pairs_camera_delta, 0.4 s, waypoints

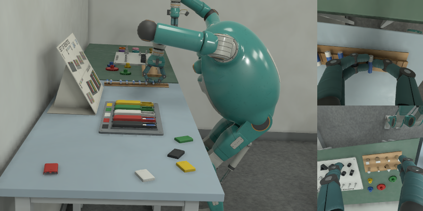R 88 -431 2495, -6 95 29, -2 29 -96, 126, tips 0 -75 146, 12 74 147, -12 74 147. L -31 -119 2181, -18 95 27, 98 14 16, 5, tips 0 13 130, 12 -9 130, -12 -9 130. Base. Camera 537, 6 -96 -29

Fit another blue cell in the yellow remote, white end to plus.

R: position x=+0 y=+0 z=+0 | L: position x=-2 y=-42 z=-41 rotation rx=+2.1 ry=-6.4 rz=-2.0 grip=-5 thumb thumb_x=+0 thumb_y=-5 thumb_z=-3 index index_x=+0 index_y=+4 index_z=-1 middle middle_x=+0 middle_y=+4 middle_z=-2 | base forward=+0 left=+0 turn_left=+0.0
